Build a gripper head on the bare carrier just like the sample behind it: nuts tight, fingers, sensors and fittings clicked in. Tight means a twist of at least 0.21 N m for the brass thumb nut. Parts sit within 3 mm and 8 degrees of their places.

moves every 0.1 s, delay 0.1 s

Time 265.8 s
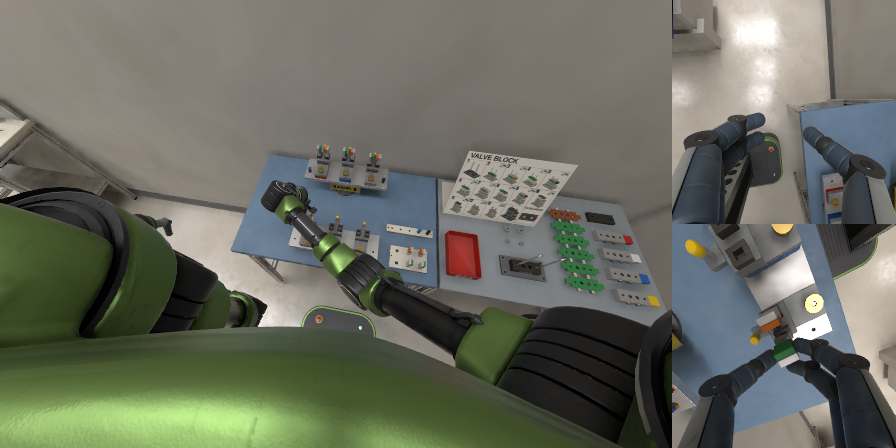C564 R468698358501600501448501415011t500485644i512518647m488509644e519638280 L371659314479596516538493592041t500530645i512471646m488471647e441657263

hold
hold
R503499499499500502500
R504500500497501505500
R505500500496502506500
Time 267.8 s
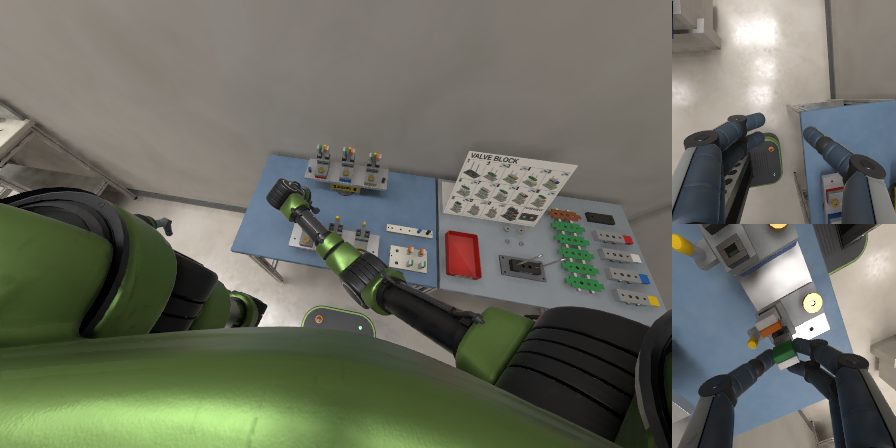C564 R468700358495600497446495416012t500484645i512517646m488509644e520638281 L371659314479596516538493592041t500530645i512471646m488471647e442657263

R501496499
hold
hold
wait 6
R501500499500500501500
R501501500501499503500
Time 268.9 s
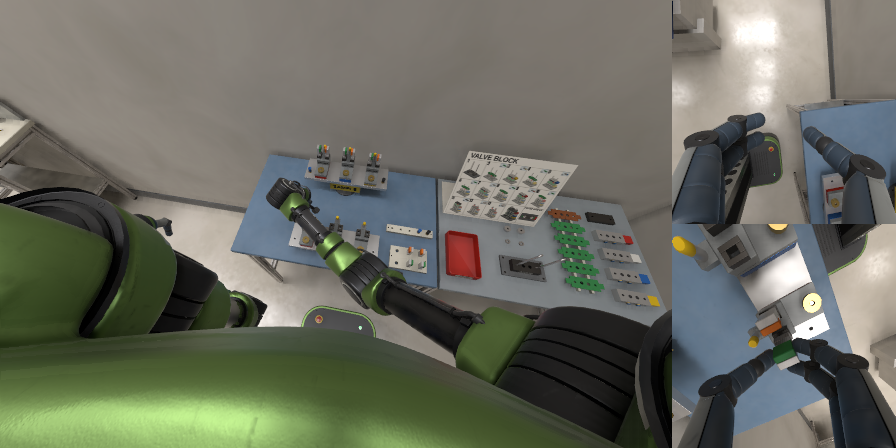C564 R468699358495600497446495416012t500484645i512517646m488509644e520638281 L371659314479596516538493592041t500530645i512471646m488471647e442657263

R501502500501499504500
R501503499501499503500
R501504499
R501505499
R501506499
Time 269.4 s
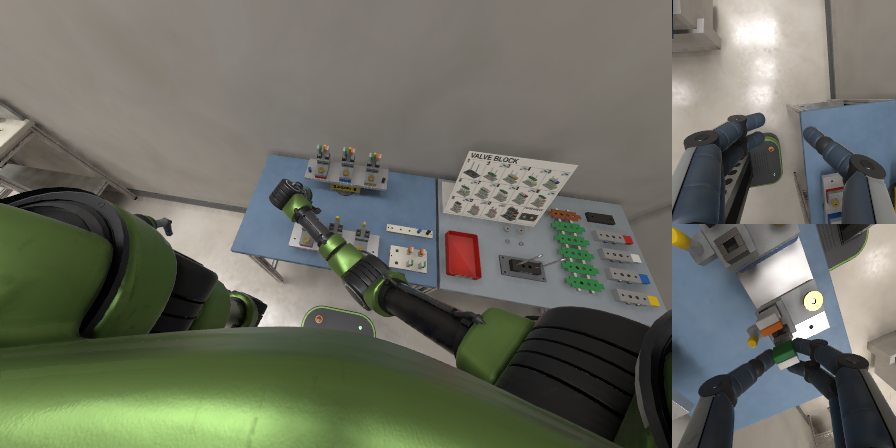C564 R468700358491600498448493415012t500484645i512517646m488509644e522640280 L371659314479596516538493592041t500530645i512471646m488471647e441657263

R501506499
R501506498
R501506498
R501506498
R501506499
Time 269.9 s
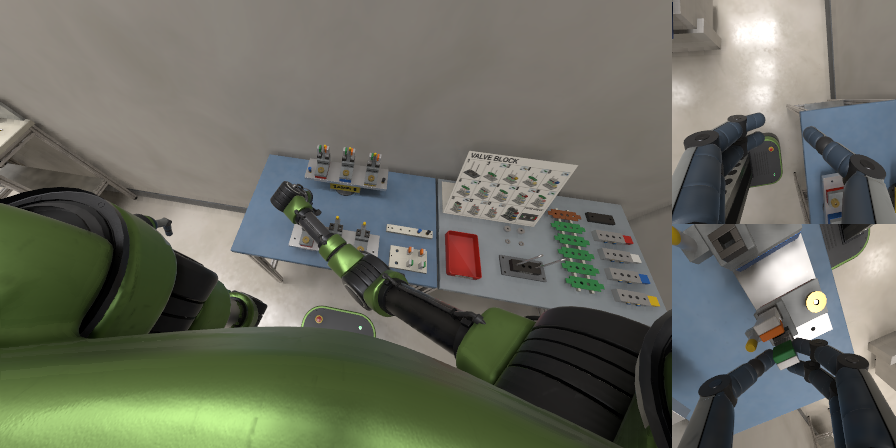C564 R468703358491600498448493415011t500484645i512517646m488509644e522640280 L371659314479596516538493592041t500530645i512471646m488471647e442657263

R502508499
R501498499
hold
hold
hold
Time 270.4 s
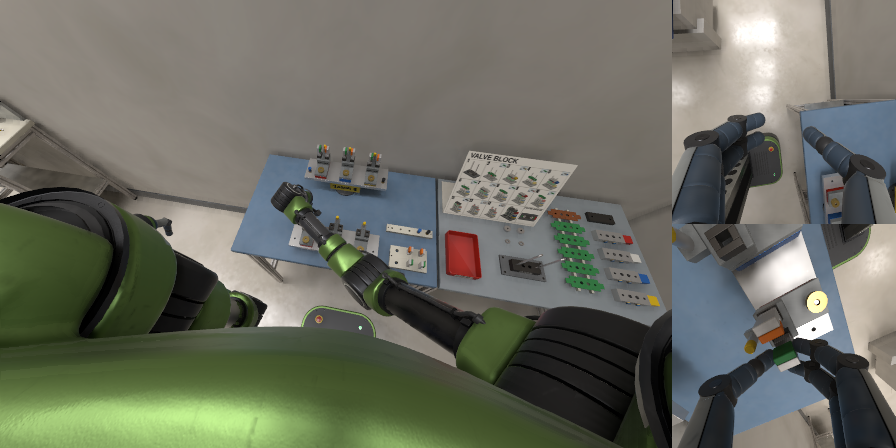C564 R468704359491600498448493415012t500484645i512517647m488509644e522639281 L371659314479596516538493592041t500530645i512471646m488471647e442657263

hold
hold
R502497498
R502496498
hold
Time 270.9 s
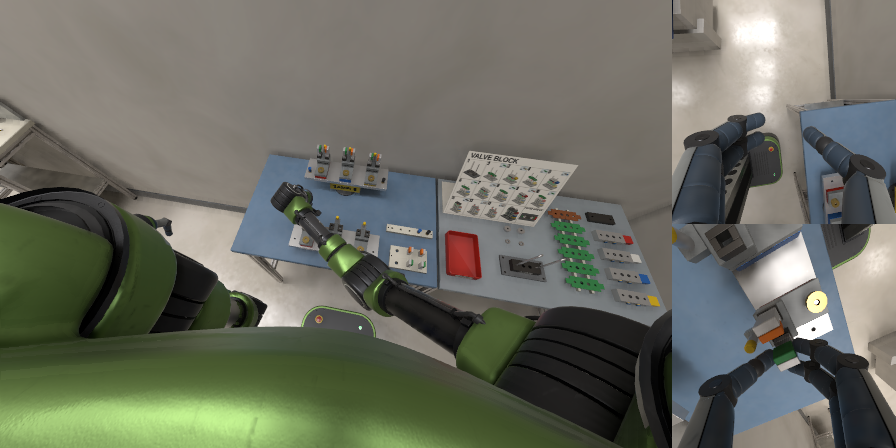C564 R468704358491600498448493415012t500484645i512517647m488509644e522640280 L371659314479596516538493592041t500530645i512471646m488471647e442657263

Rt500506498i500490496m500499500
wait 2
R501498499t500503499i500495498
R501499499t500501500i500501500m500501500
Rt500498500i500502500m500502500
R501494499t500497500i500503500m500504500
R502470498t500496500i500503500m500505500
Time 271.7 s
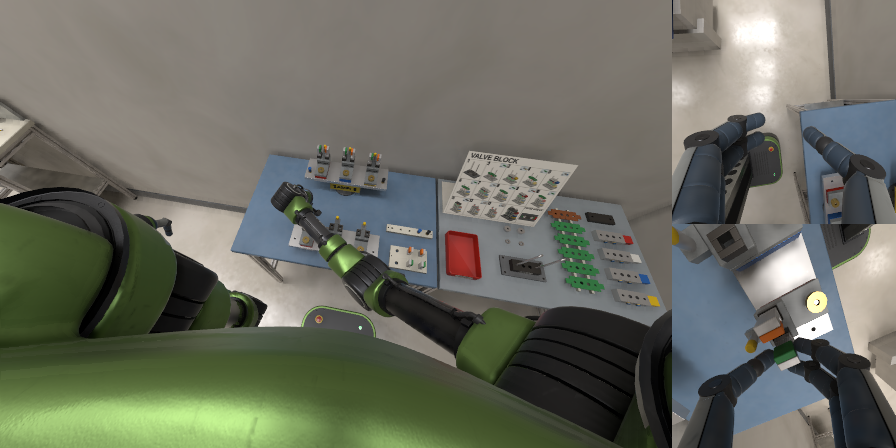C564 R468703358491600498448493415014t500483645i512519647m488510644e522640280 L371659314479596516538493592041t500530645i512471646m488471647e442657263

R505444496t500492500i500507500m500511501
R516437494i500505500m500511502
R531448493500500499500m500509502
R550476489500499498500m500506501
R564502486t500499500
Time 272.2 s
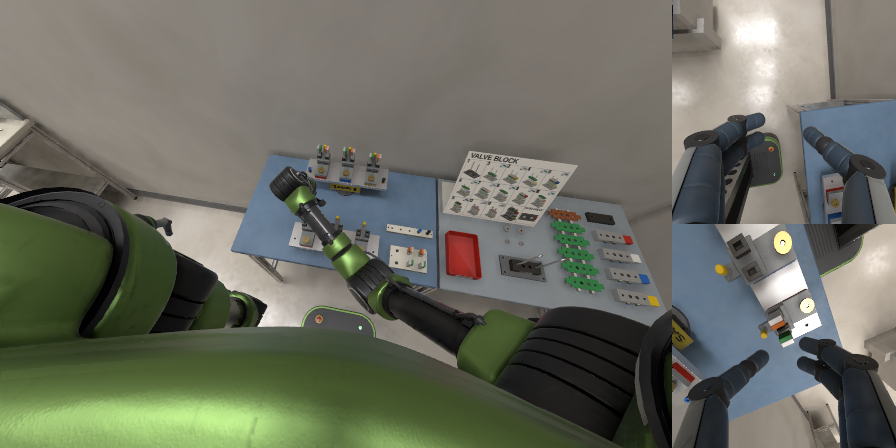C564 R475683357492600498448494415032t500475645i512525647m488522646e525642279 L371659314479596516538493592041t500530645i512471646m488471647e442657263

R572520483500499498500
R573527482500500498500
R571529482500500498500
R569530482500500498500
R570530482501499498500
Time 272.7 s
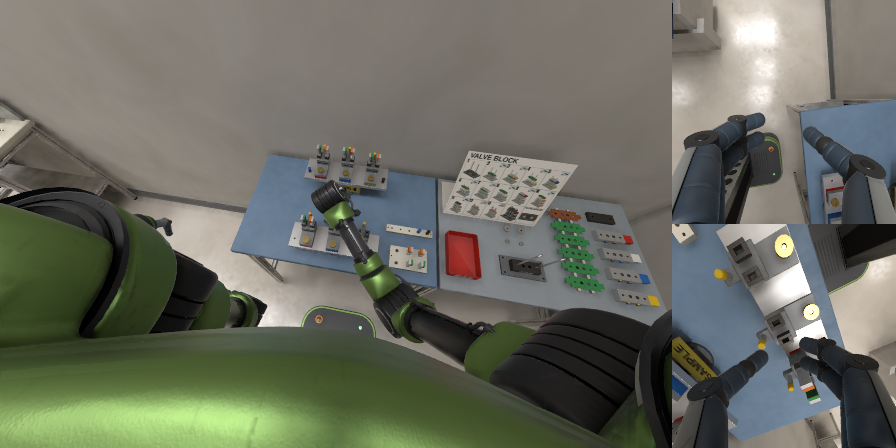C564 R504692350494600498448495415034t500474646i512525647m488524646e541652266 L370659314479596516538493592041t500530645i512471646m488471647e441657263

R572529482501499498500
R572527482501499498500
R572525482501500498500
R572524484501500498500
R574524485501500497500
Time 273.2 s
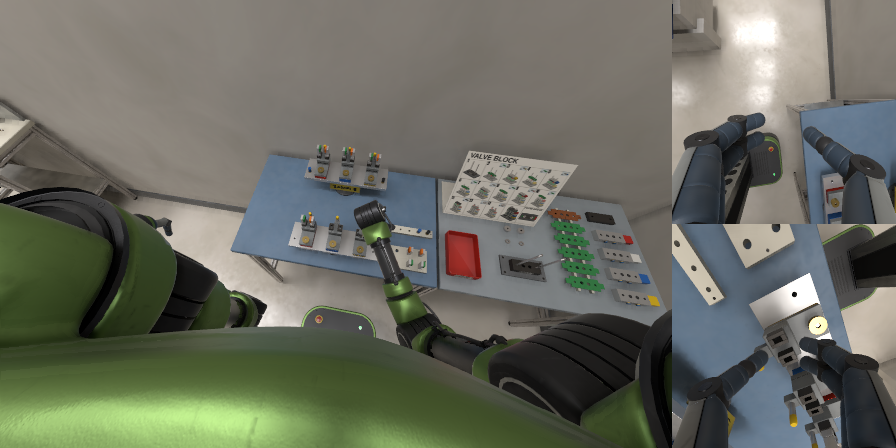C564 R535704343496600499449497414034t500474646i512525647m488524646e555657249 L370659314479596516538493592041t500530645i512471646m488471647e441657263

R573524486
R572525486501500498500
R571528484501499498500
R569530483501499497500
R557530484
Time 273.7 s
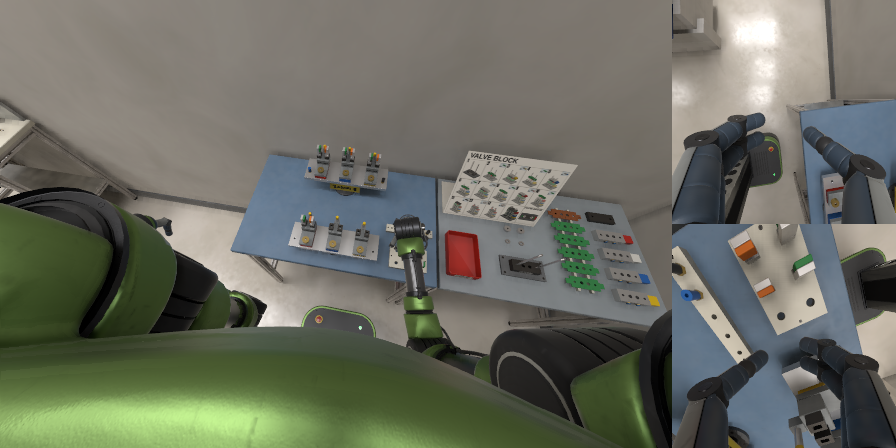C564 R567716338498600500450499414034t500474646i512525647m488524646e558658237 L370659314479596516538493592041t500530645i512471646m488471647e441657263

R542528488
R524523493
R511518498
R503513500
R500509500
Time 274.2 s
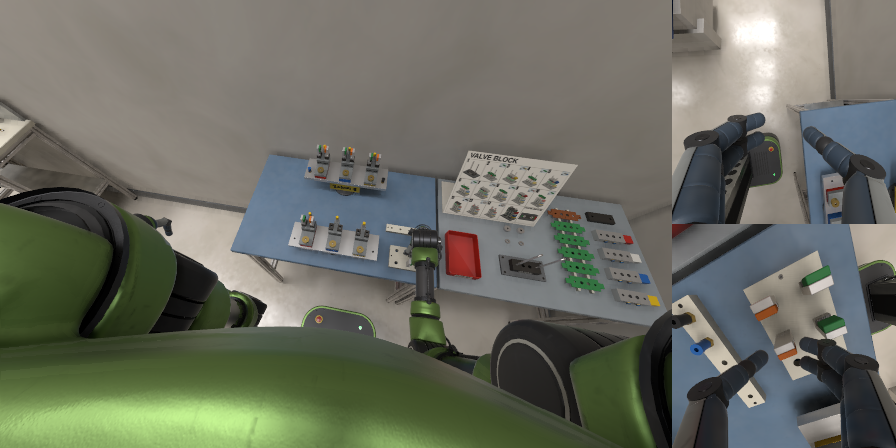C564 R581726334500600500450500413034t500474646i512525647m488524646e557658235 L370659314479596516538493592041t500530645i512471646m488471647e441657263

R500505499
hold
hold
hold
R500499497t500504500i500495500m500497501
R500499496t500512500i500487500m500489501
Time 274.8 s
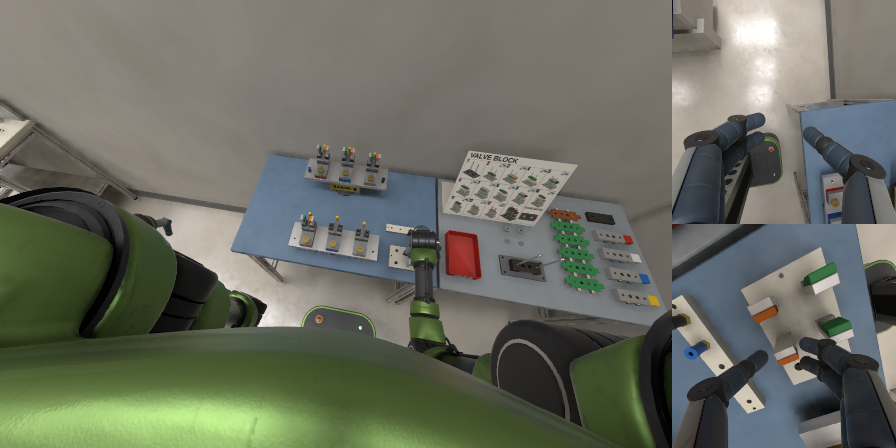C564 R581728334500600500450500413034t500474646i512525647m488524646e557658236 L370659314479596516538493592041t500530645i512471646m488471647e441657263

Rt500512500m500489500
Rt500502499i500497499m500498499
Rt500504498i500496498m500497498
Rt500507497i500493497m500496498
Rt500509497
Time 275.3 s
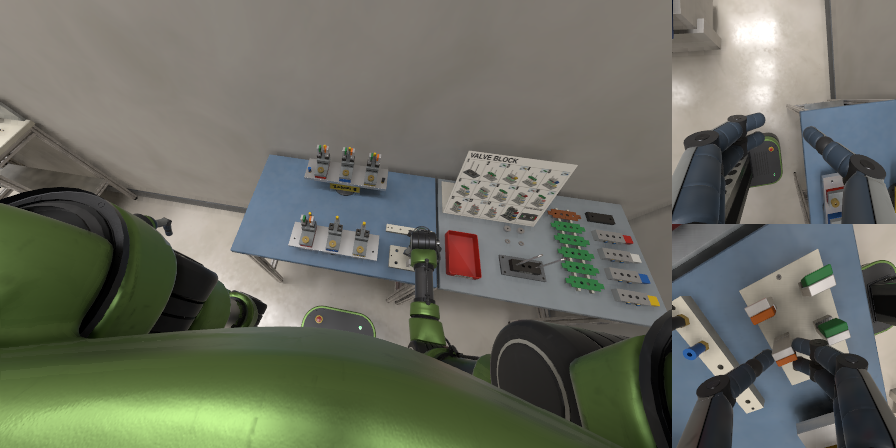C564 R581728334500600500450500413018t500482645i512517647m488516646e557658235 L370659314479596516538493592041t500530645i512471646m488471647e441657263

Rt500507498m500496499
Ri500491497
Rm500498500
hold
Ri500490497
hold
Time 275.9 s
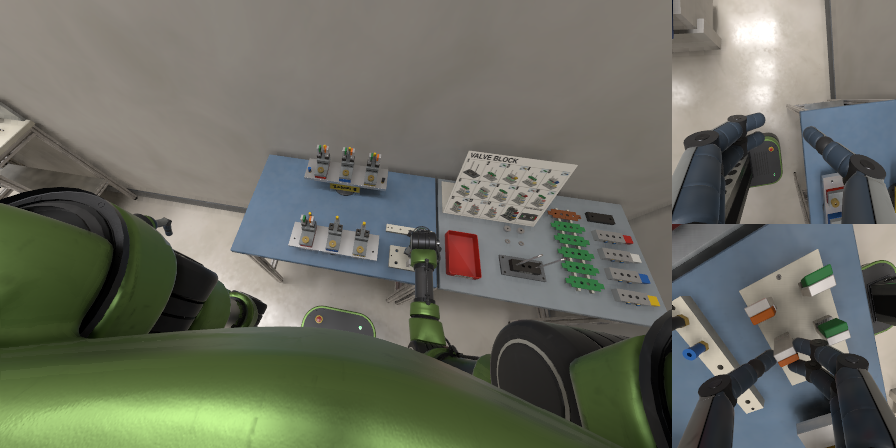C564 R581728334500600500450500413012t500485645i512517647m488510645e557658235 L370659314479596516538493592041t500530645i512471646m488471647e441657263

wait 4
R500500499
hold
hold
R500488499
R498476500
R484460504
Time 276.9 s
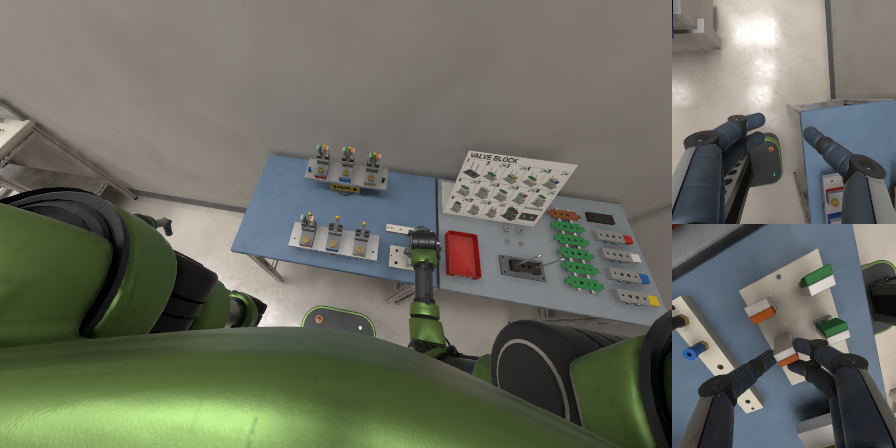C564 R580727334500600500450500413012t500485645i512517647m488510645e557658235 L370659314479596516538493592041t500530645i512471646m488471647e441657263

R466452508
R448453511500501500500
R437459513
R430465515
R426468517500501501500
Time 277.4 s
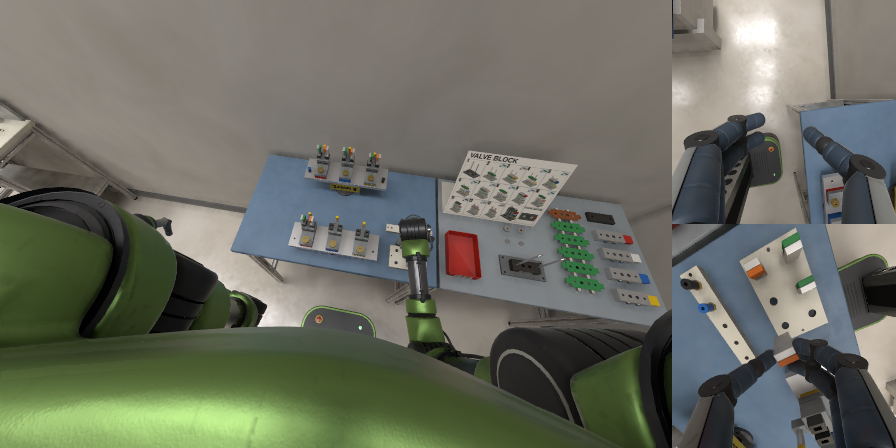C564 R565710337501600501449501414012t500485645i512517647m488510645e558658236 L370659314479596516538493592041t500530645i512471646m488471647e441657263

R425470518
R425471519500501501500
R425470518
R423469517500501500500
R422470516
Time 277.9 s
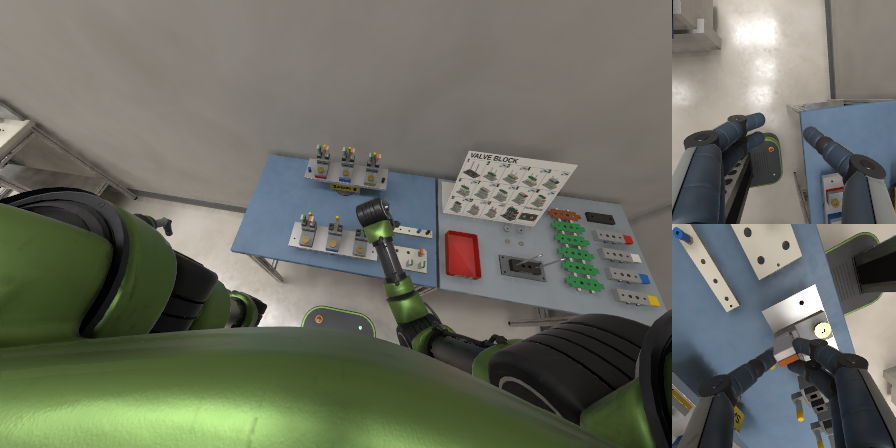C564 R533696346501600501448501414012t500485645i512517647m488510645e554657251 L370659314479596516538493592041t500530645i512471646m488471647e441657263

R424476516500501501500
R443495511
R465515506
R486523501
R497519499
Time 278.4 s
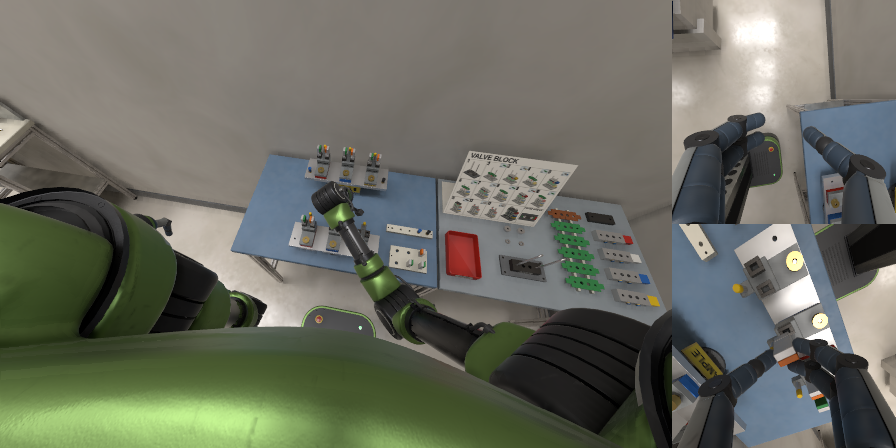C564 R505691352501600501447501415012t500485645i512517647m488510645e542652265 L371659314479596516538493592041t500530645i512471646m488471647e442657263

R501512497
R502507498i500489496
R501504498
hold
hold
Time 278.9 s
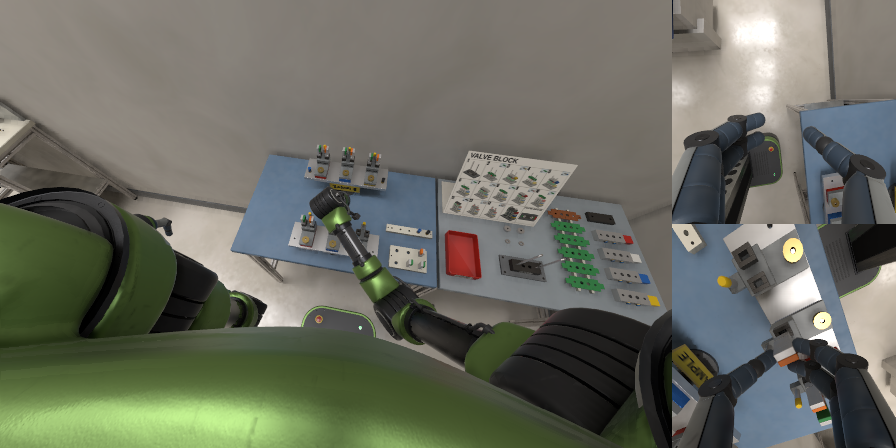C564 R504697352500600501447501415012t500485645i512517647m488510645e541652265 L370659314479596516538493592041t500530645i512471646m488471647e441657263

hold
hold
hold
hold
R501499499
hold
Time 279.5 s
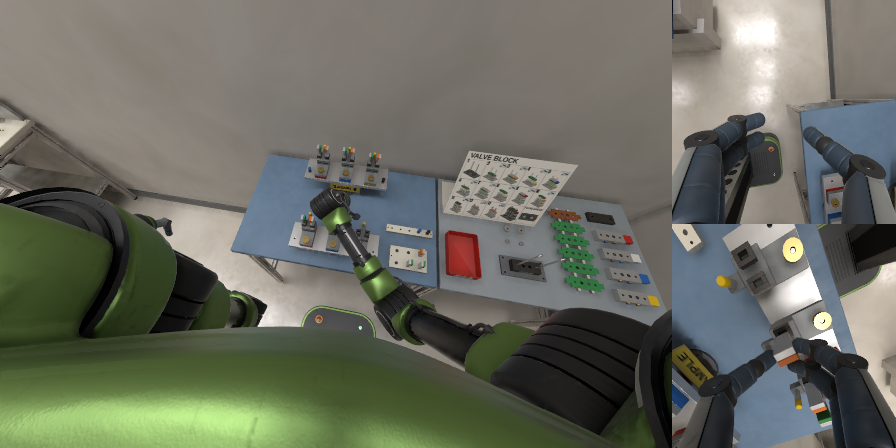C564 R504697352500600501447501415012t500485645i512517647m488510645e542653265 L370659314479596516538493592041t500530645i512471646m488471647e441657263

hold
R503499499499500501500
R505499498496501503500
R506499498496501504500
R505500499497500503500
R503501499
R502503499
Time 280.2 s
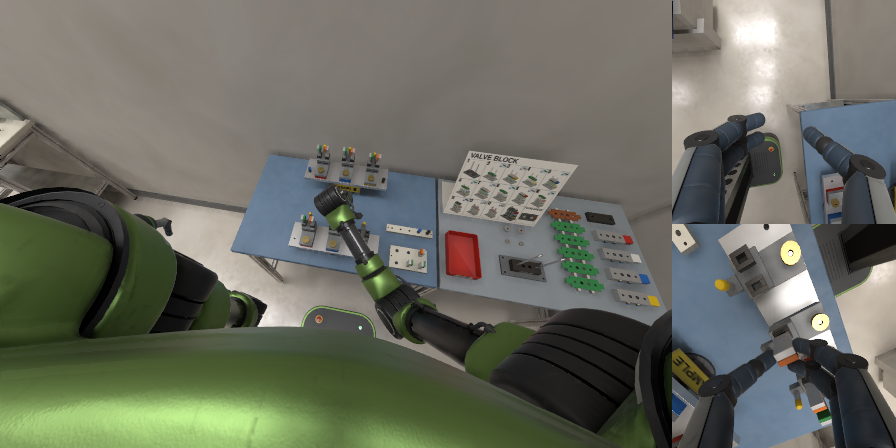C564 R505697351497600497447496415012t500485645i512517647m488510645e542653265 L370659314479596516538493592041t500530645i512471646m488471647e441657263

R501504498
R501506498
R501506498
R501506499
R501506499
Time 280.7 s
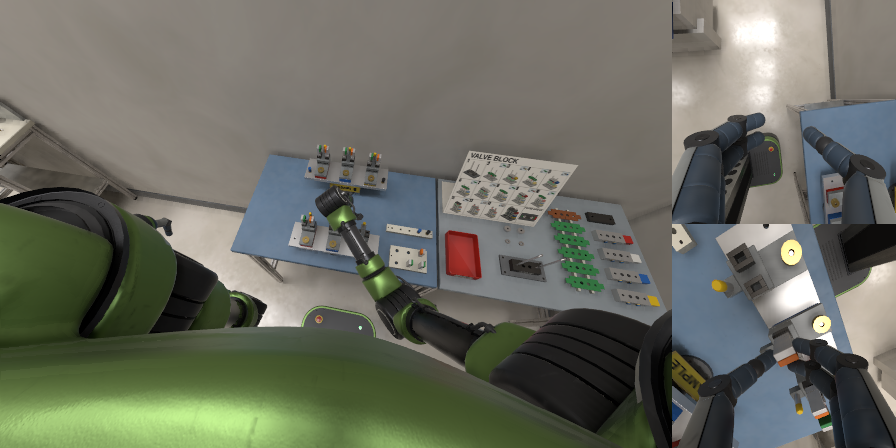C564 R506699351497600496447495415012t500485645i512517647m488510645e543653265 L370659314479596516538493592041t500530645i512471646m488471647e441657263

R501506499
R500506498
R501508498
R501499499
R502498498
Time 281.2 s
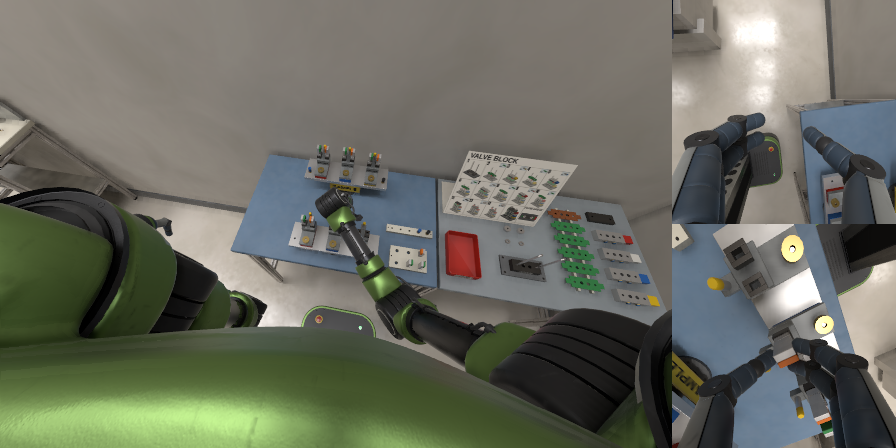C564 R505701352497600497447495415012t500485645i512517646m488510645e543653265 L370659314479596516538493592041t500530645i512471646m488471647e441657263

hold
hold
hold
hold
R502497498
R502496498
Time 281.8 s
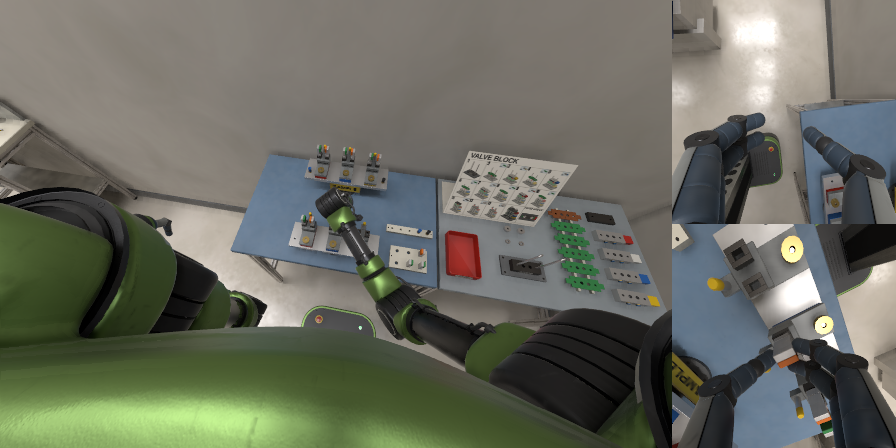C564 R505701351497600497447495415012t500484645i512517647m488510645e543653265 L370659314479596516538493592041t500530645i512471646m488471647e441657263

R502496498
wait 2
Rt500503499i500495498
R502499499t500501500i500501500
Rt500499500i500502500m500502500
R502495499t500497500i500503500m500503500
R502474497t500496500i500503500m500504500
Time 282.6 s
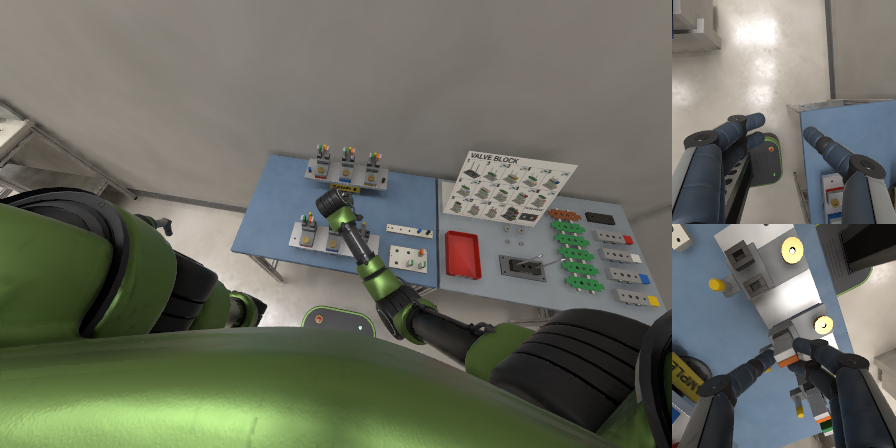C564 R506700351497600497447495415014t500483645i512518647m488511645e543653265 L370659314479596516538493592041t500530645i512471646m488471647e441657263

R506453495t500492500i500507500m500511501
R523454489i500505500m500513501
R543473481m500509501
R558496475500500499500
R565510472501499499500
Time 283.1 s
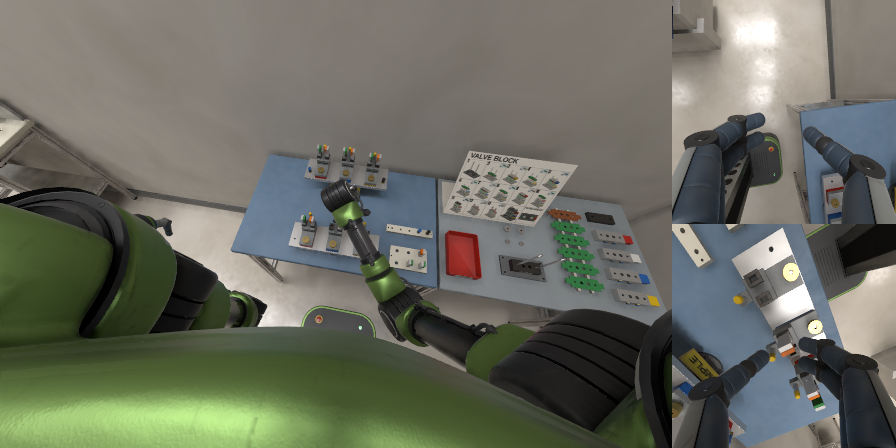C564 R512687348496600497447495415032t500475645i512524647m488524646e546654262 L370659314479596516538493592041t500530645i512471646m488471647e442657263

R565518469
R563521468501499498500
R561522470
R561522472501499498500
R562522473
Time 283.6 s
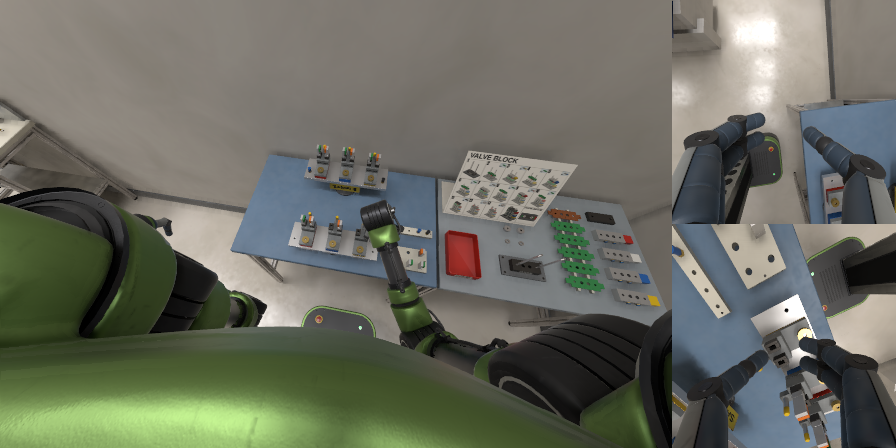C564 R539694336498600498448497415033t500474645i512525647m488524646e557658243 L370659314479596516538493592041t500530645i512471646m488471647e441657263

R563522471502499499500
R564524470
R562529470502500498500
R554539473
R543549478501499498500
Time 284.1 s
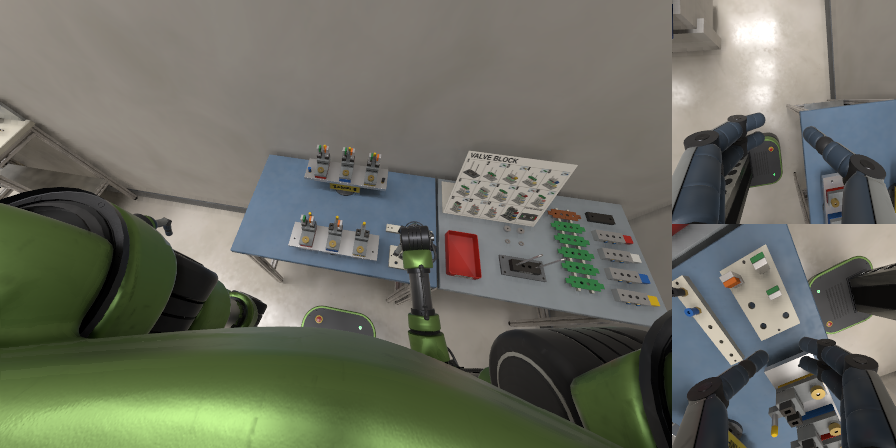C564 R567704325499600500449499414033t500474645i512525647m488524646e558656224 L370659314479596516538493592041t500530645i512471646m488471647e441657263

R527551487
R513547494
R504535498
R501523499
R500513500
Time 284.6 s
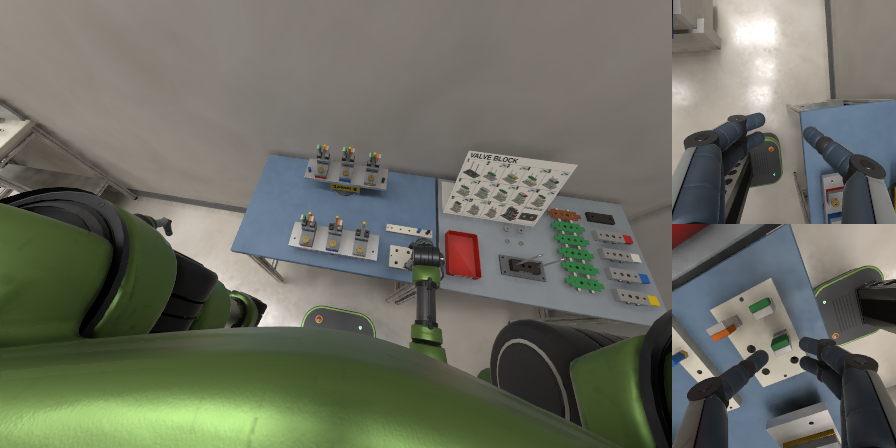C564 R578724319500600500450500413033t500474645i512525647m488524646e555656220 L370659314479596516538493592041t500530645i512471646m488471647e441657263

R500507500
hold
hold
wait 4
R500500499
hold
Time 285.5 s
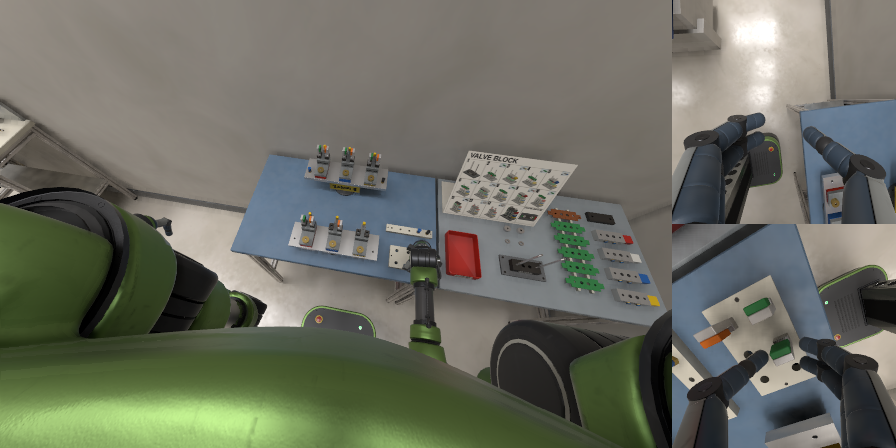C564 R578728320501600500450501414033t500474645i512525647m488524646e555656221 L370659314479596516538493592041t500530645i512471646m488471647e441657263

hold
R501500501t500508500i500491500m500493501
R502500503t500512500i500487500m500489501
Rt500511500m500489500
Rt500503499i500496499m500497499
R501501499t500504497i500495497m500498498
Rt500507496i500492496m500497498
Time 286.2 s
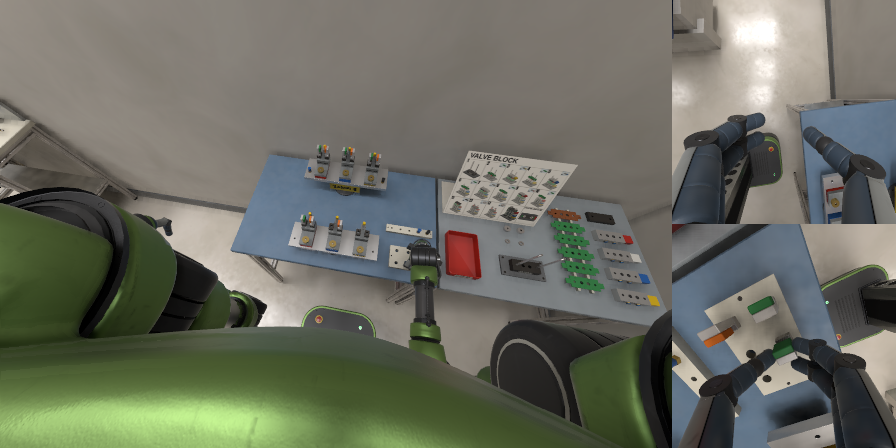C564 R578728320501600500450501414015t500483646i512517648m488514647e555656222 L370659314479596516538493592041t500530645i512471646m488471647e441657263

Rt500507497i500493497
Ri500492497m500497499
hold
hold
R500488498
R497476499
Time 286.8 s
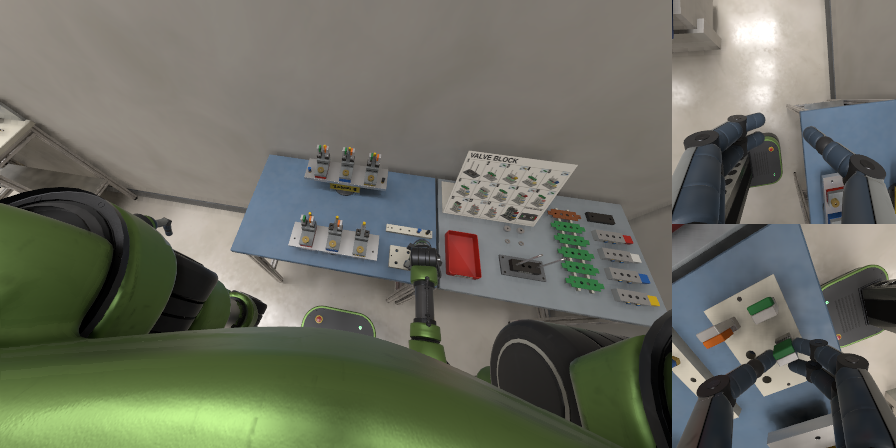C564 R578728320501600500450500414013t500484644i512517647m488511644e555656222 L370659314479596516538493592041t500530645i512471646m488471647e441657263

R486460504
R471450510
R454450517500501500500
R443456522
R437461523
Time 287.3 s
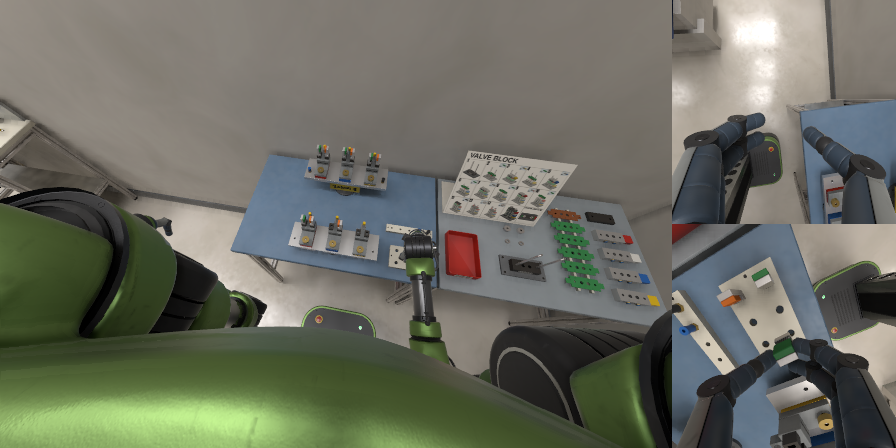C564 R568710325501600501449501414013t500484644i512517647m488511644e557656222 L370659314479596516538493592041t500530645i512471646m488471647e441657264

R435461524
R435461524
R434461525500501501500
R433463527
R431465528
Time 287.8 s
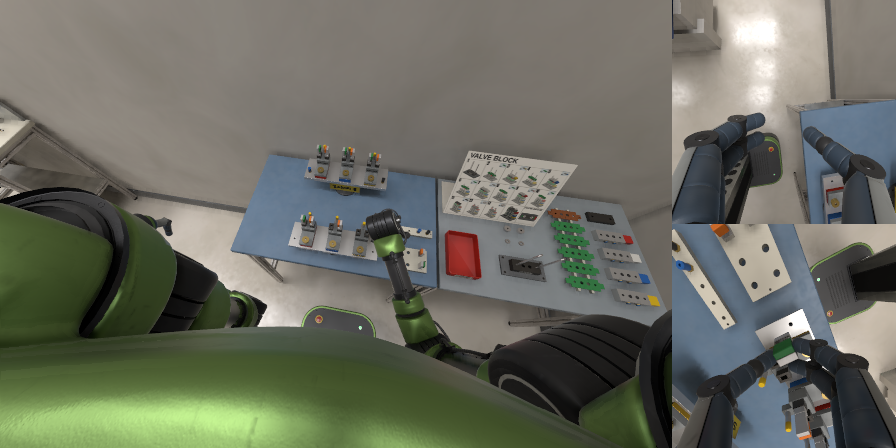C564 R539694335501600501449501414013t500484644i512517647m488511644e558658238 L370659314479596516538493592041t500530645i512471646m488471647e441657263

R431467529
R432467528
R433467527500501501500
R435473525
R447499519
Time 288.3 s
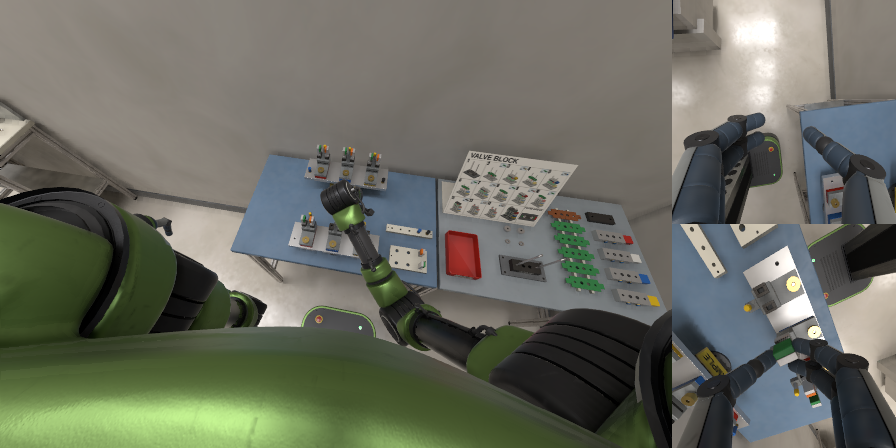C564 R510680348501600501448501415013t500484644i512517647m488511644e545654261 L370659314479596516538493592041t500530645i512471646m488471647e441657263

R461527512
R479543504
R492544500
R500534498
R501523499
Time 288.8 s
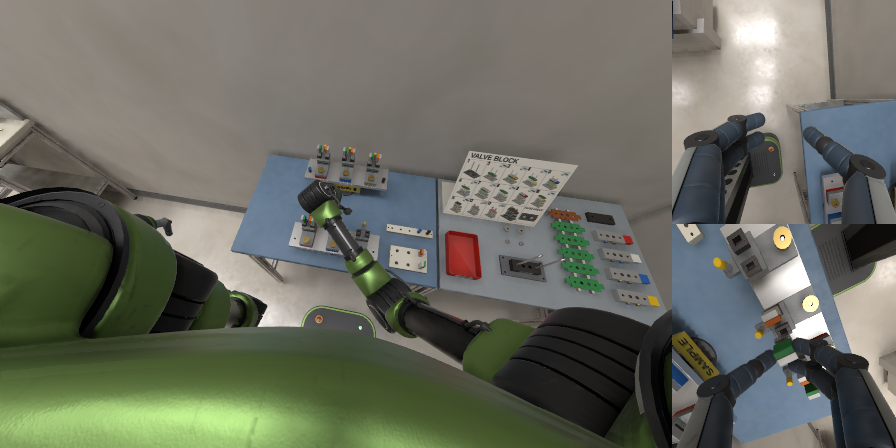C564 R497691352501600500447501415012t500484644i512517647m488511644e537650269 L371659314479596516538493592041t500530645i512471646m488471647e442657263

R501513499
R500507499
hold
hold
Rt500505499i500491497
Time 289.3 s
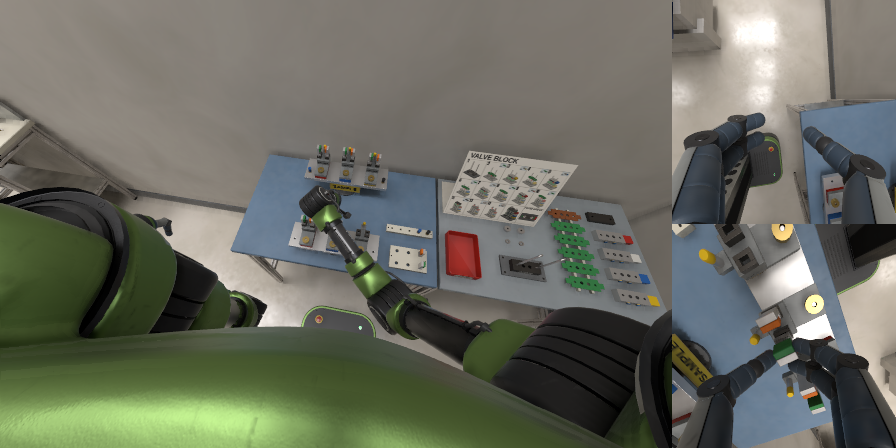C564 R496696352500600501447501415012t500484644i512517647m488511644e538651268 L370659314479596516538493592041t500530645i512471646m488471647e441657263

hold
hold
hold
R501500499
R501500500499502501500
R502501502498503502500
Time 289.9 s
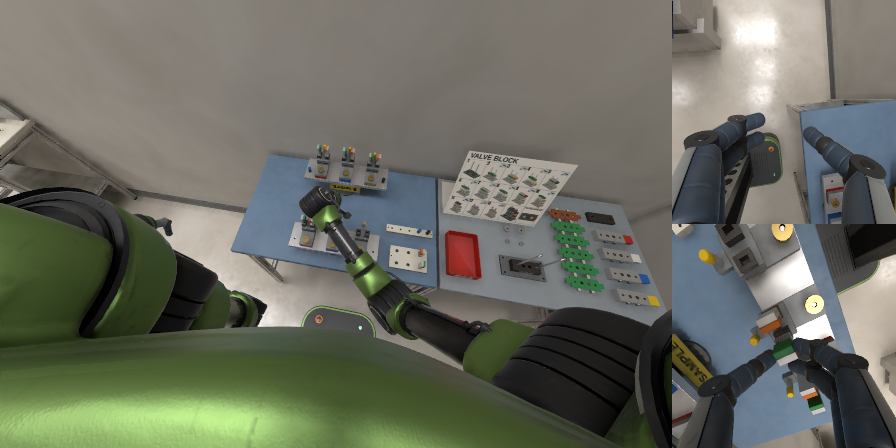C564 R496697352500600501447501415013t500484645i512517647m488511644e538651268 L370659314479596516538493592041t500530645i512471646m488471647e441657263

R502502502
R502504501
R501505500499500500500
R501505500
R501505500
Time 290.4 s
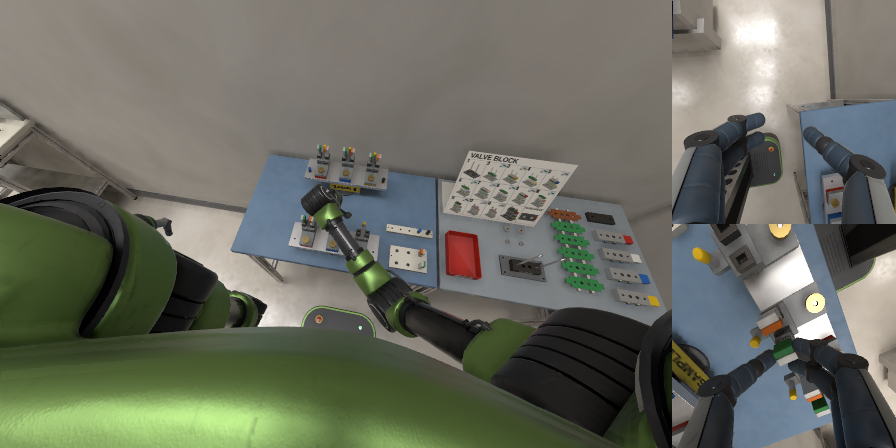C564 R497698353499600498445498416013t500484645i512517647m488511644e537650269 L370659314479596516538493592041t500530645i512471646m488471647e441657263

R501506500
R501507499
R501507499
R501507499
R501498499
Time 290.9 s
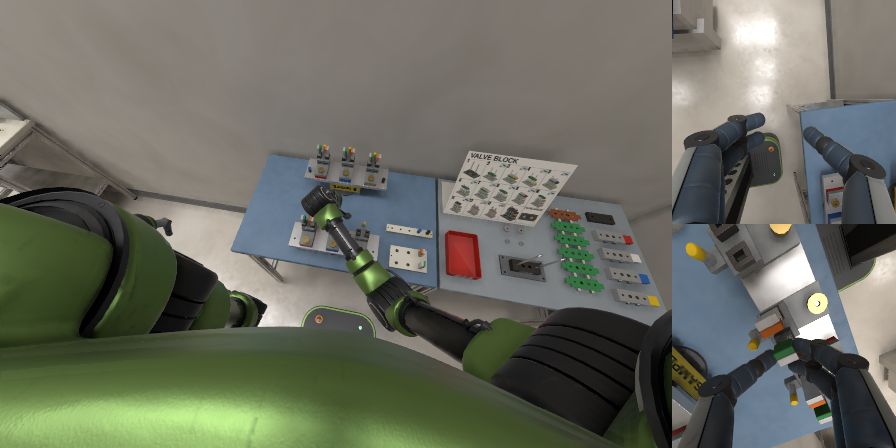C564 R497701354499600498445498416012t500485644i512517646m488511644e537650270 L370659314479596516538493592041t500530645i512471646m488471647e441657263

Ri500489497
hold
hold
hold
Ri500488496
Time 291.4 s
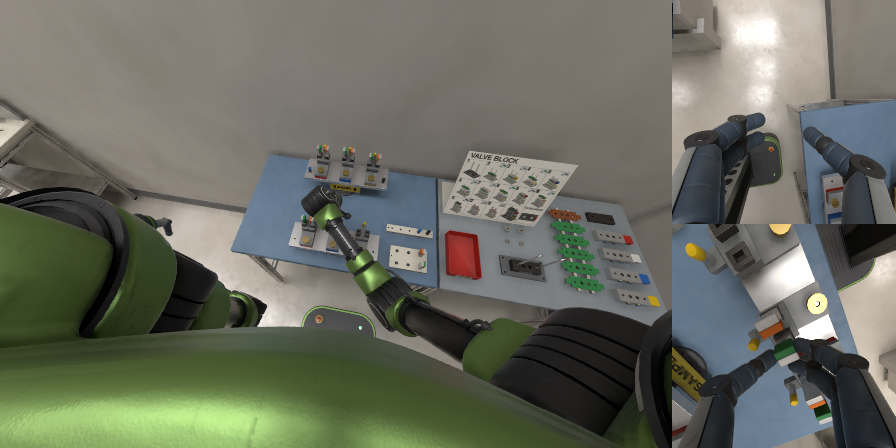C564 R497701353499600498445497416012t500485644i512518647m488511644e537650269 L370659314479596516538493592041t500530645i512471646m488471647e441657263

hold
R501496500
R501495500
hold
hold
Rt500504499
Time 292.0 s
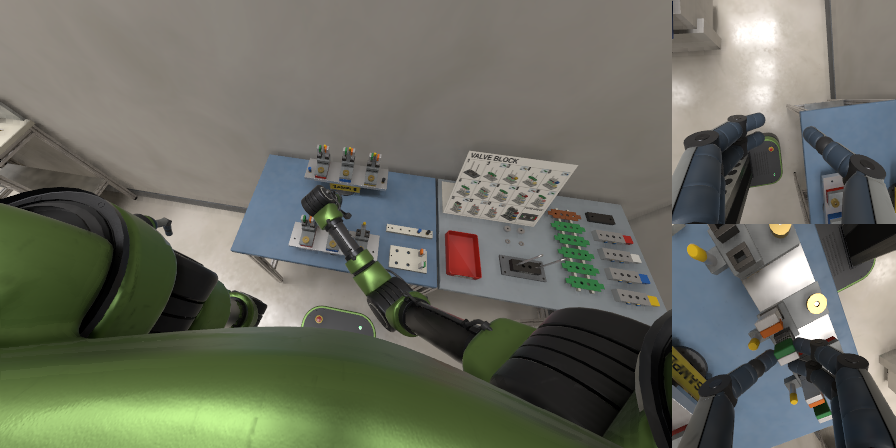C564 R497700353499600498445498416012t500485645i512518647m488511644e537650269 L370659314479596516538493592041t500530645i512471646m488471647e441657263

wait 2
R501498500t500502499i500493498
R501499499t500500499i500499500
Rt500499500i500501500m500501500
R501495499t500497500i500502499m500503500
R501474498t500496500i500503499m500505500
R505453497t500492500i500506499m500509501
R523454493t500493501m500510502
R544473489500499500500t500494501i500503500m500508502
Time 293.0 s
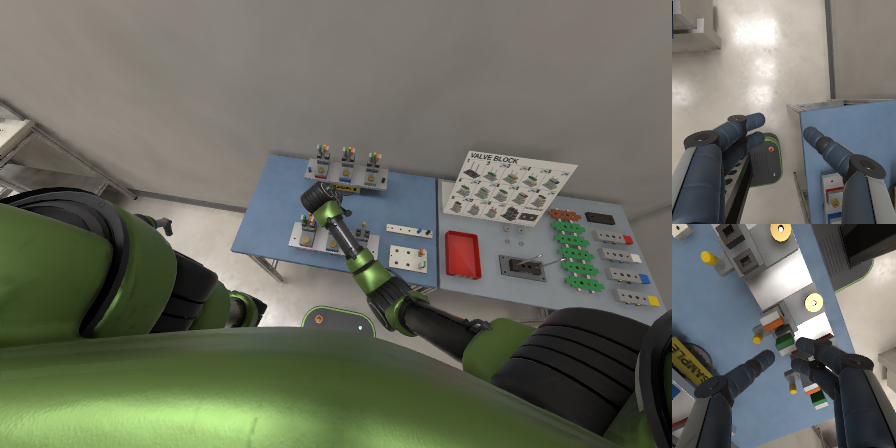C564 R497693353499600498445498416022t500480645i512522647m488516645e537650270 L370659314479596516538493592041t500530645i512471646m488471647e441657263

R561498486m500505501
R569515485500499499500m500503500
R572523484501499499500m500502500
R571524481
R569524480501499499500
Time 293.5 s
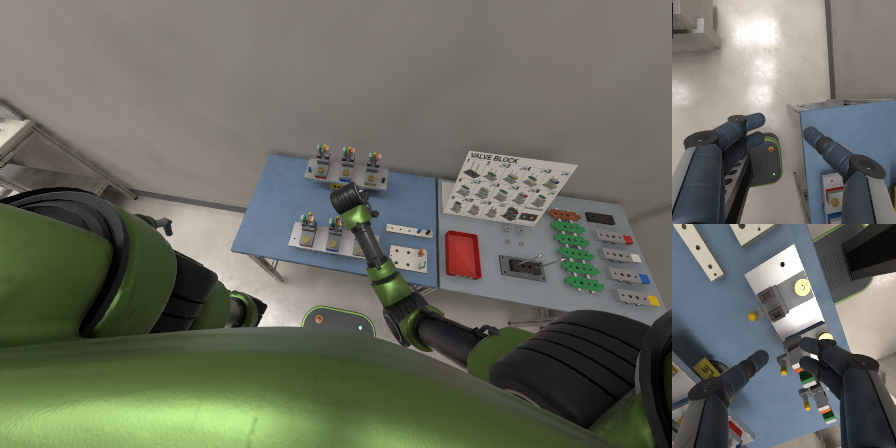C564 R521690349499600499447498416033t500474646i512525647m488524646e549655259 L370659314479596516538493592041t500530645i512471646m488471647e441657263

R567523480
R567523481501499499500
R569522482
R571524483501499499500
R571526485501499499500
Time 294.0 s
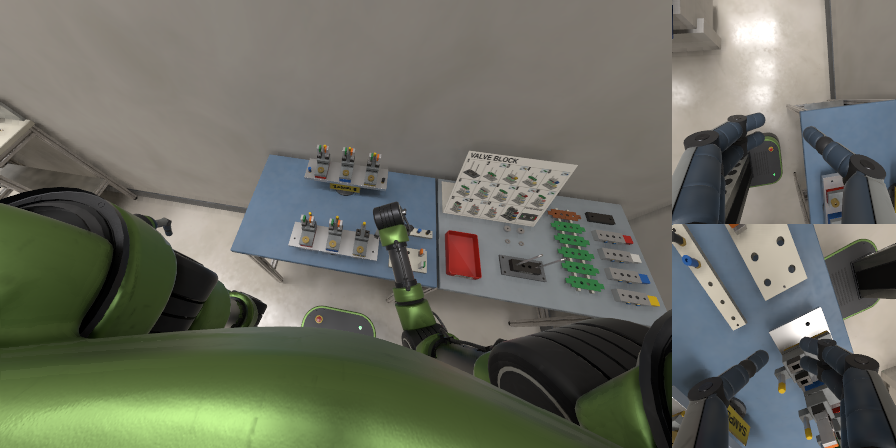C564 R550701341499600499448499415033t500474646i512525647m488525646e558658243 L370659314479596516538493592041t500530645i512471646m488471647e441657263

R569526486501499499500
R566525487501499499500
R564528487501499499500
R561534487501499499500
R546538489
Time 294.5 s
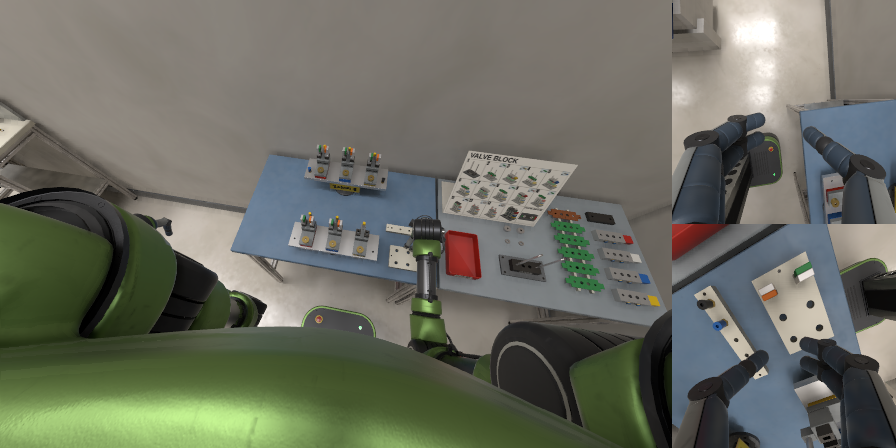C564 R580712336499600500449500414033t500474646i512525647m488525646e557658236 L370659314479596516538493592041t500530645i512471646m488471647e441657263

R528539493
R513530496
R506520498
R502511499
R501506499
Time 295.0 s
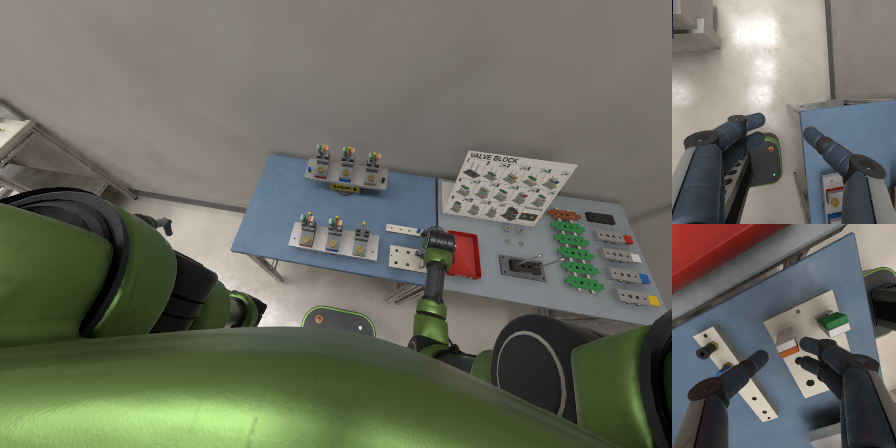C564 R592727333500600501450500414033t500474646i512525647m488525646e557658237 L370659314479596516538493592041t500530645i512471646m488471647e441657263

hold
R500501499
hold
hold
hold
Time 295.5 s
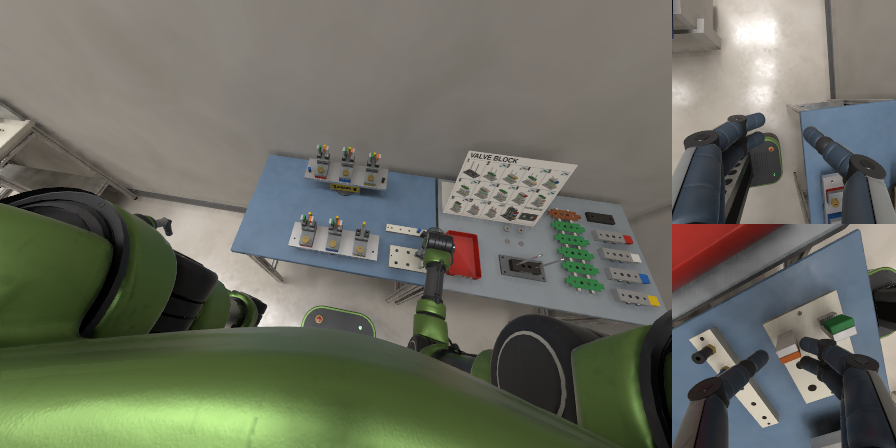C564 R593728333500600501450501414033t500474646i512525647m488525646e557658237 L370659314479596516538493592041t500530645i512471646m488471647e441657263

R501498496t500509500i500491500m500492500
R501498494t500512500i500487500m500489500
R502498494t500511500m500489500
Rt500504499i500496499m500498500
R501499498t500505497i500495497m500498499
Rt500507496i500492496m500497498
